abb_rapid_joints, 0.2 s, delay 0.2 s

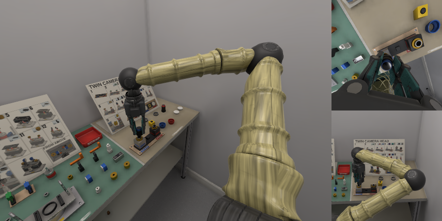R joints 148 57 45 126 -63 -81 87, 550 -275 119, -1 -2 -100, -52 -85 2, 27. Torso joints 422. Base. Head -41 31. Camera 118 -60 492, 64 -57 -51, -66 -75 0
MoveAbsJ [148.2,56.9,45.3,126.3,-62.9,-81.4,86.6], vmax, fine, tool0;
g_MoveTo 26.9;
Set_torso [421.6];
Set_base [0.0,0.0,0.0];
Set_head [-41.4,30.7];

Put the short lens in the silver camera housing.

MoveAbsJ [147.6,56.7,44.9,127.3,-63.2,-79.8,88.0], vmax, fine, tool0;
g_MoveTo 16.7;
Set_head [-41.3,30.8];
